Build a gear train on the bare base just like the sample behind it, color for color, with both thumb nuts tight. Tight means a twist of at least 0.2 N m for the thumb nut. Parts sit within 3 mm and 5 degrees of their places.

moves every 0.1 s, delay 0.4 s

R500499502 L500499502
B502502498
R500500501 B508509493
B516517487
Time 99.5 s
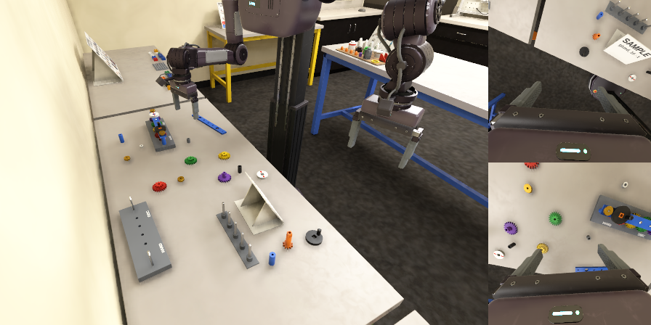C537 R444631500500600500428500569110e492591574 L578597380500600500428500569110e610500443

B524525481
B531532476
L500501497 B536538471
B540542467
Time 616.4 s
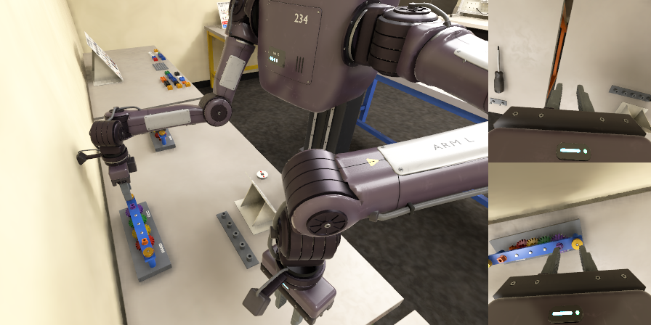C537 R410653407499600500458500591037e478600450 L520628305499600500440500580028e590537309

R501506502
R501501501499499500500
hold
R500499501500500500500
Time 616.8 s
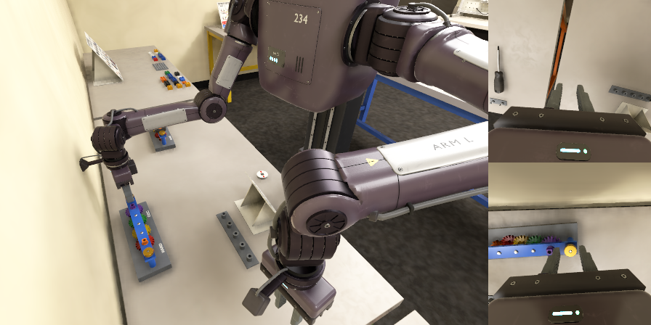C537 R409658408499600500449500586037e475600455 L520628305500600500440500580028e590537309

hold
hold
hold
hold
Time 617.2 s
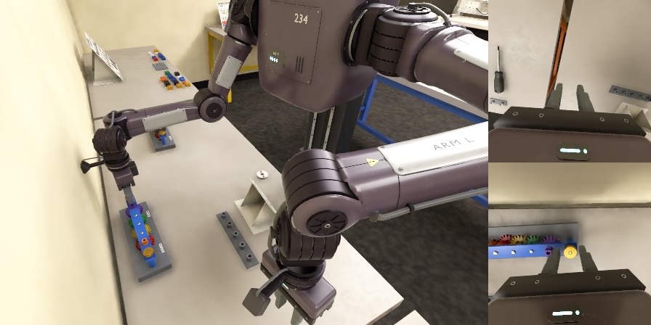C537 R409659408500600500448500585037e474600457 L520628305499600500440500580028e590537309

hold
R501500502500500500495
R501501502500500500463
hold
R500500502
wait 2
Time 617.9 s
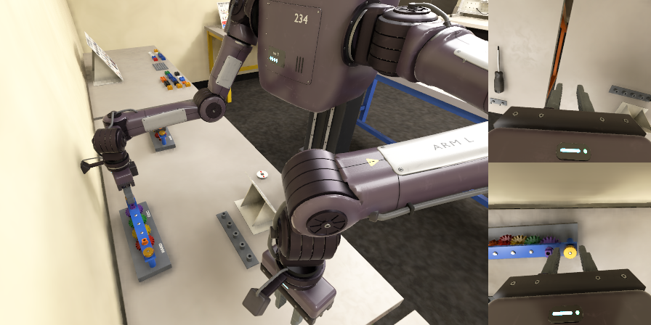C537 R409660409499600500448500585037e474600457 L520628305499600500440500580028e590537309

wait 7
R501499501500501500500
R501499501500502500500
R501500501500502500500
R501500501499503500500
R501500501499503500500
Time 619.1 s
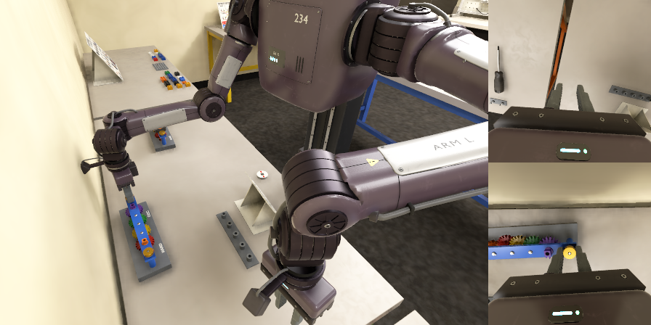C537 R409660409500600500448500586023e474600457 L520628305499600500440500580028e590537309

R501500501500503500500
hold
hold
hold
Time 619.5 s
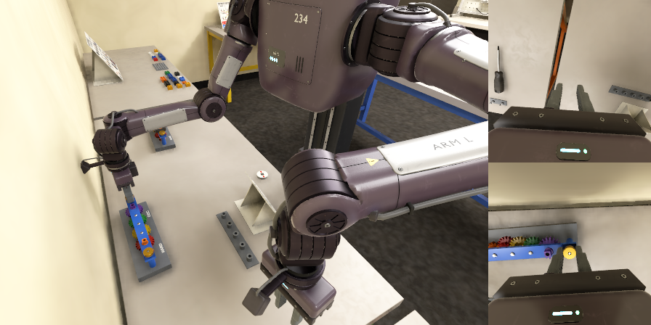C537 R409660409499600500451500587023e474600457 L520628305499600500440500580028e590537309

R501500501500502500500
hold
hold
hold
R501500501500502500500
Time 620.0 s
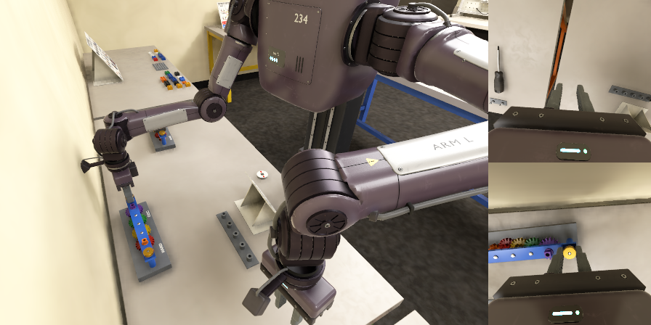C537 R409660409499600500453500588023e474600457 L520628305500600500440500580028e590537309

hold
hold
hold
R501500501500502500500
hold
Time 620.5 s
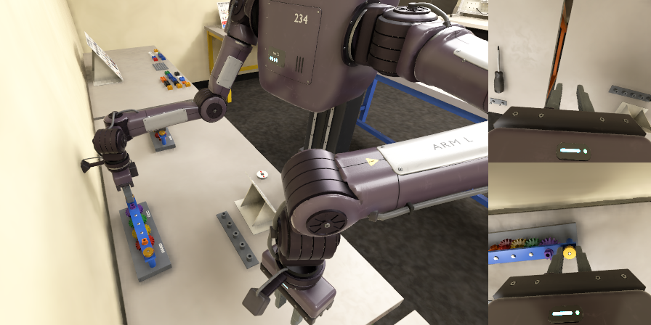C537 R409660409499600500454499589023e474600457 L520628305500600500440500580028e590537309

hold
hold
R501500501499502500500
hold
hold
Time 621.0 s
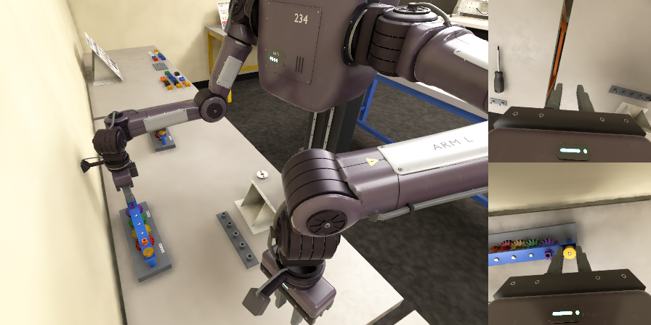C537 R409660409499600500455499589023e474600457 L520628305500600500440500580028e590537309

R501500501500502499500
hold
hold
hold
R501499501500502500500
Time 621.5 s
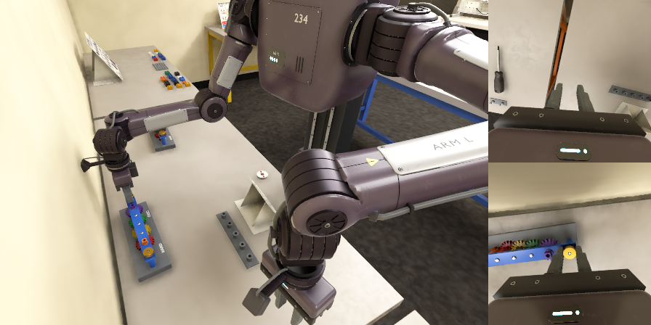C537 R409660409499600500456500590023e475601458 L520628305499600500440500580028e590537309

hold
R501499501500502500500
R501499501500503500500
hold
R501500501499502500500
